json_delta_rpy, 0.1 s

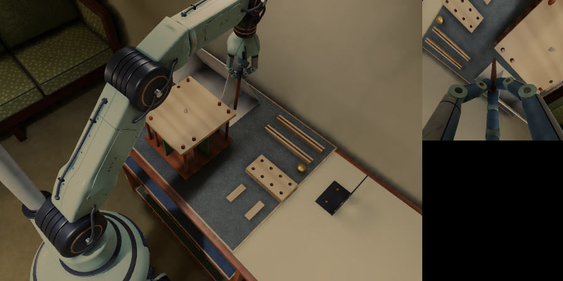R 610 49 1202, 1 0 -100, -27 96 0, 7, tips 0 -10 148, 10 6 147, -10 6 147. Base. Camera 62 -398 1876, 38 40 -83, 73 -69 0

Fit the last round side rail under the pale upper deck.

{"arm": {"position": {"x": -5.3, "y": 20.4, "z": 11.0}, "grip": 0.00}}
